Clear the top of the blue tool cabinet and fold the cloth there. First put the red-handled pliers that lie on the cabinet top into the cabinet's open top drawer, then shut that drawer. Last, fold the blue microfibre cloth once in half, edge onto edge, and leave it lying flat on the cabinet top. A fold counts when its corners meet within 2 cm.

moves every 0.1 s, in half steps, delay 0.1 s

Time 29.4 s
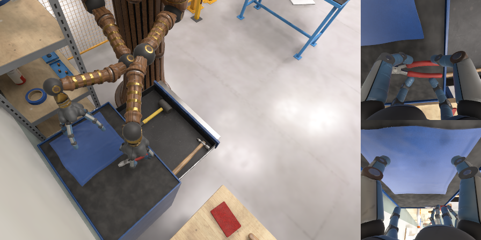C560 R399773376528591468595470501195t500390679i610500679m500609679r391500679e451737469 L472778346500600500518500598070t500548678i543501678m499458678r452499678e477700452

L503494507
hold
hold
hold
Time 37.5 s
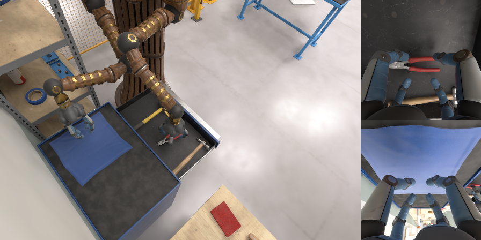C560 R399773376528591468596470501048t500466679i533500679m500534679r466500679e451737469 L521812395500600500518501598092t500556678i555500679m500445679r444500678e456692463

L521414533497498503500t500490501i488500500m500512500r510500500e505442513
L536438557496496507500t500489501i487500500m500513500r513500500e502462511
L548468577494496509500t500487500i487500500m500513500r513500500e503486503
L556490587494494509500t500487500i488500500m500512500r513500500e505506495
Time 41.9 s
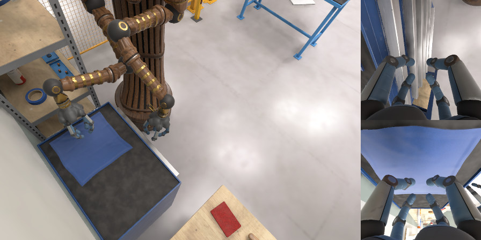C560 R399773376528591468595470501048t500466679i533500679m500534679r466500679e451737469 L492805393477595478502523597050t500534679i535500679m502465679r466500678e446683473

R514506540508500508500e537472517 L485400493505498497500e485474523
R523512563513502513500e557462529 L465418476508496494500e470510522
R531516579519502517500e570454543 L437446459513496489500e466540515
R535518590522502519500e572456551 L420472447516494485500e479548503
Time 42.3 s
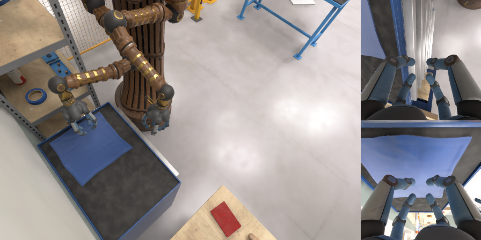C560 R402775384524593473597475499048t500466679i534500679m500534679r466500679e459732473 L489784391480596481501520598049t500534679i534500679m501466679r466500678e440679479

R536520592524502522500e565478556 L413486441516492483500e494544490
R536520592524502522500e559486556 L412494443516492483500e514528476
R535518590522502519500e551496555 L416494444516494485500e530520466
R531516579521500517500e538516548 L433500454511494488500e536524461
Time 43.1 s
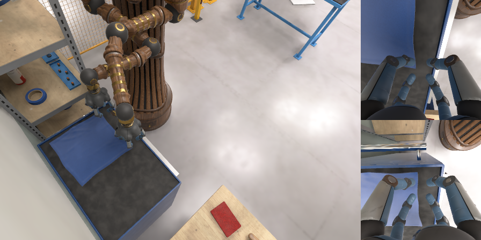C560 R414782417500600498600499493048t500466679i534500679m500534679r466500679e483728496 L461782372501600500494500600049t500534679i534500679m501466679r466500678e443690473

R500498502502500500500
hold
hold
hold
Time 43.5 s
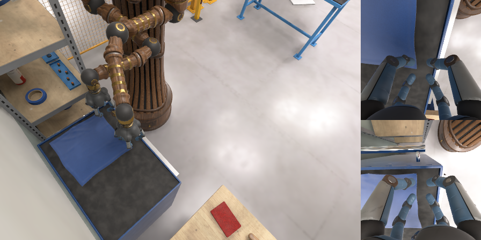C560 R414782418500600500600500493048t500466679i534500679m500534679r466500679e483729496 L460782372500600500494500600049t500534679i534500679m501466679r466500678e443689473

R502522502500496500500 L500518502
R502542502500492500500 L500538502
R502542502500494500500 L500542502
R502532502498496500500 L502534502
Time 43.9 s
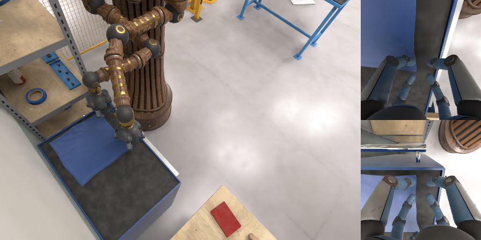C560 R415788418500600500600500497048t500466679i534500679m500534679r466500679e482732497 L460788371500600500494500600049t500534679i534500679m501466679r466500678e443692473

R502526502e496512499 L502526502
R500522502e497506497 L501522504
R500512502500500500500e495506495 L500512502
hold
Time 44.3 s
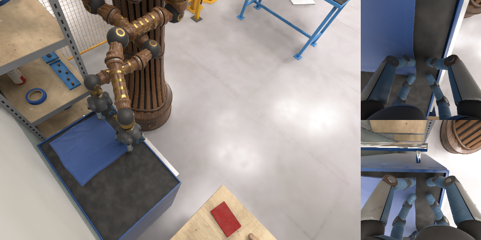C560 R415793418500600499600500498047t500467678i534500679m500534679r467500679e482734498 L460793371500600499494501600048t500534679i533500679m500466679r466500678e443696472

R500510502
hold
R500510502t500501501i497500500m500497500r502499501 Lt500497500i498499500m500502500r502500500
R500510498t500504501i495500500m500495500r504500501 L497508503t500495500i496499500m500504500r504500500
R500510492i495500500m500495500r504500500 L493506503t500495500
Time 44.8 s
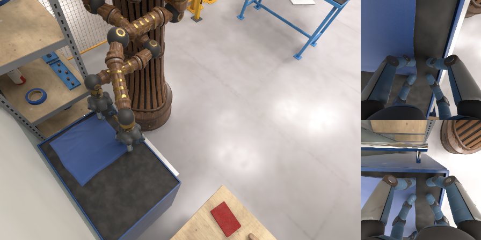C560 R415793418499600499600501498046t500467678i533500679m500533679r467500679e483735498 L460793371499600499494501600046t500533679i533501678m500467678r467500678e443696472

R500510492t500504500i495500500m500494500r505500500 L491506502t500495500i497499501m500503501r504500500e508506492
R500510492t500504501i495500500m500494500r506500501 L491506502t500495500i495500501m501505501r506500500
R500510490t500503501i495500500m500494500r503499501 L489506502t500495500i492500501m501508501r510500500
R500510490t500504501i493500500m500493500r505500501 L489508504t500493500i496499501m501505501r506500500
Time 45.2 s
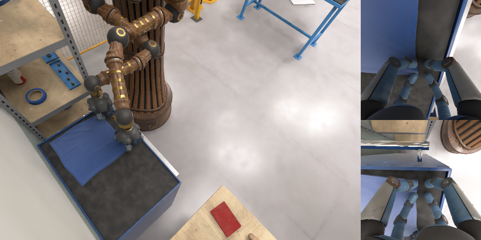C560 R415793416499600499600501498031t500475678i527500679m500526679r475500678e481735496 L458793371499600499494501600033t500526679i526501678m499474678r472500679e443696472

R500512492t500508501i489500500r503500501 L489508504t500490500i493499501m501507501r509500500
R500512492t500503501i495500500m499494500r503500501 L489508502t500495500i497499501m501503501r505500500
R499512494t500496501i494500500m499494500r503500501 Lt500495500i497500501m501504501r505500500
Ri494500500m499494500r503500501 L497510503t500495500i497499501m502499500r506500500
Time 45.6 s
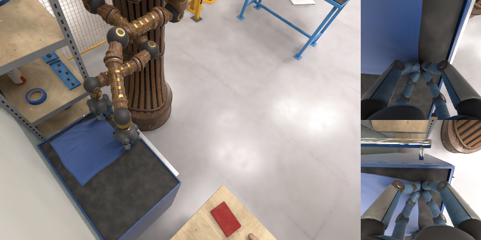C560 R415793414500600500600500498014t500484677i517500679m501518679r483500678e480734495 L456793371500600499494501600014t500517679i516501678m498483678r482500679e442697472

Rm499495500r503500501 Lt500495500m502497501
Ri495500500m499495500r503500501 Lt500495500i497499501r506500500
Ri494500500m500494500r498500501 Lt500495500i503499501r506500500
R498512502i494500500m500494500 Lt500494500r506500500
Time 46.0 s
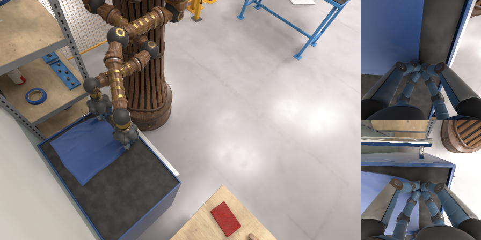C560 R415793413500600499600500498012t500481677i512500679m500513679r487500678e480734495 L456793371499600499494501600009t500512679i513500678m498483678r487500680e442696472

Ri492501501m500492501 Lt500493499r508501501
Ri492501500m501491500 Lt500491500r509501500
R496516499t500505498i487502494m501486494r508501496 Lt500487496i493500497m500507497r514501495
Rt500517491i471503479m502472478r525501484 Lt500477484i475500485m500525485r530502480
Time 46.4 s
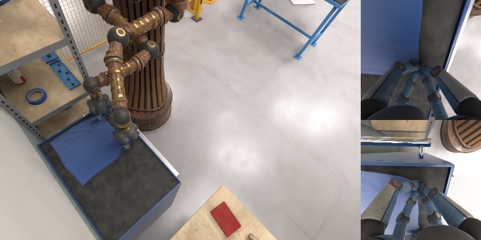C560 R415792414500600499600500498010t500478679i507497683m498508683r484499679e480734494 L456792371500600499494501600008t500510683i516500679m500481679r492498683e443696472

Rt500526483i456504463m502458462r539501471 Lt500465474i461500471m500539472r548502464
Rt500526482i453505459m502455458r541501467 Lt500463471i460499467m502540468r552503457
hold
hold
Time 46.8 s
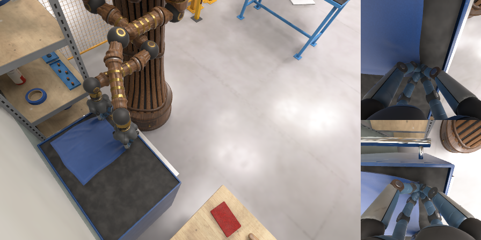C560 R415793414500600500600500498002t500485676i505496680m498506680r487499677e480734494 L456792371500600500494500600001t500508681i511501676m498487676r493498682e443697472

hold
R498512498 L498512500
R498498498 L498500500m502538469
R496484499 L498484500
R498468502 L500468502
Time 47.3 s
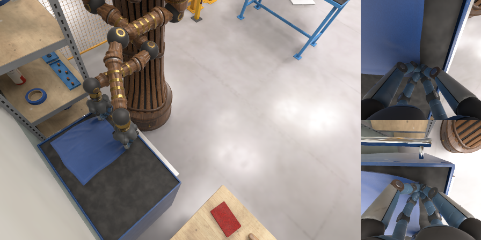C560 R415793413500600500600500498002t500485676i505496681m498506680r487499677e480734494 L456792371500600500494500600001t500508681i511501676m498487676r493497683e443697472

R501458506e501474494 L501456506i462499469
R502460509 L500460508
R501468506 L501468506
R500484502 L502482502e512492492
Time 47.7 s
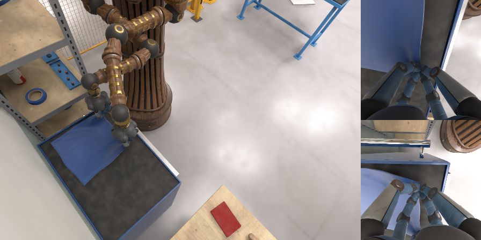C560 R415785414500600499600500498002t500485676i505496681m498506680r487499677e481730494 L455784371500600500494500600001t500508681i511501676m498487676r493497683e442692474

R498496500 L500496500e513500489
hold
hold
hold
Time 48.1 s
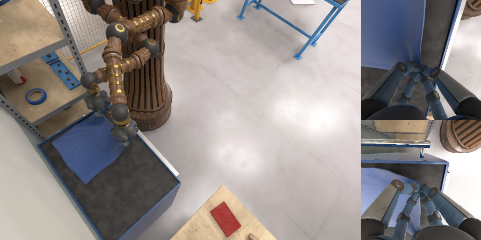C560 R415784413500600500600500498002t500485676i505496681m498506680r487499677e481729494 L456783371500600500494500600001t500508681i511501676m498487676r493497683e442691474

hold
hold
hold
hold
L502500502e513500489
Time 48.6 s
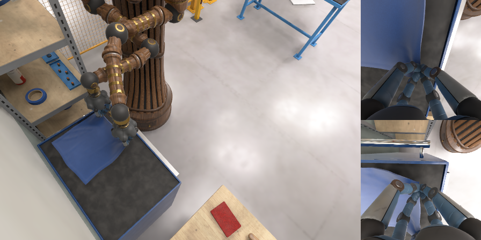C560 R415783413500600500600500498002t500485676i505496681m498506680r487499677e481729494 L456783371500600500494500600001t500508681i511501676m498487676r493497683e442690474

Le520488486
Le521482488
R507496506 L505492505
R521488515 L522486513e511484496
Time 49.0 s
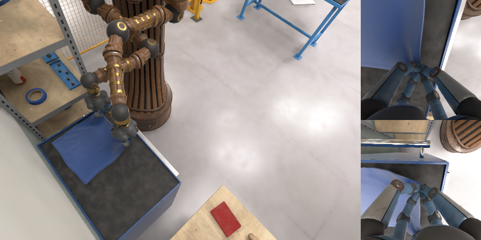C560 R415783413500600500600500498002t500485676i505496681m498506680r487499677e481729494 L456783371500600500494500600001t500508681i511501676m498487676r493497683e444687473

R534482524e519486523 L534482520e508480500
R540478530e526466529 L544478522e510476500
R542478530e528458531 L546478523e515472497
R540478530e524472532 L544478522e515476497
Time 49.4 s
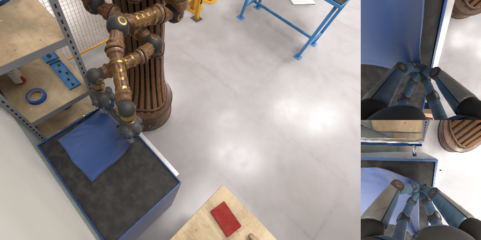C560 R422780418500600499600500498002t500485676i505496681m498506680r487499677e486725499 L464780375500600499494500600001t500508681i511501676m498487676r493497683e445680475

R539482527e520488529 L541480519e515478497
R532484524 L535482518e517478496
R523486517 L526486514e515486495
R512494511 L512492509
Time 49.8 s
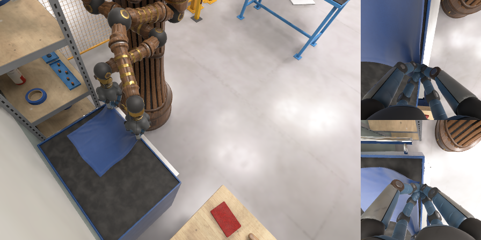C560 R430776424500600499600500498002t500485676i505496681m498506680r487499677e491720507 L472776379499600500494500600001t500508681i511501676m498487676r493497683e447672476

hold
hold
hold
L500498502
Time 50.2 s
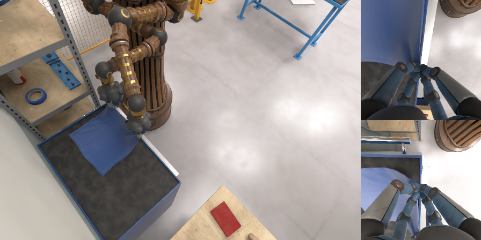C560 R431776424500600500600500498002t500485676i505496681m498506680r487499677e492720509 L473775379500600500494500600001t500508681i511501676m498487676r493497683e448671476

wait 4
R498494502 L500494502
R500486502e495488493 L500486502e504496493
R499476504e497476493 L499476504e504484493
R499468504e497468493 L499466504e504476493
